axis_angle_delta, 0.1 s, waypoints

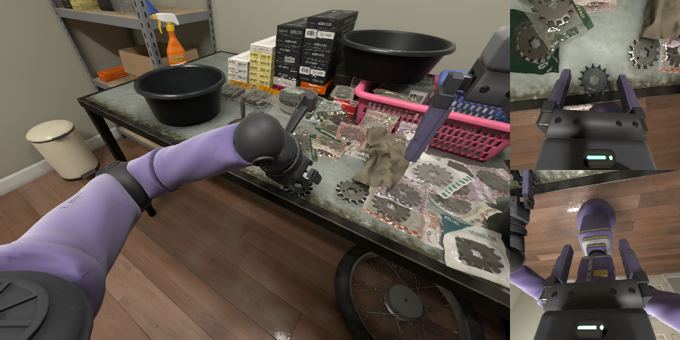R 376 -33 213, 0 0 -100, 0 -100 0, 68. L 464 140 49, 66 -12 -74, -18 -98 0, 68. Camera 162 47 329, 61 41 -68, 55 -83 0

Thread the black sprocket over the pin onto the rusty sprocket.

right position: 0.0 0.0 0.0; rotation: 0.77 -0.64 -0.01 0.1
left position: -0.1 -0.3 -0.4; rotation: -0.41 0.42 0.81 0.8
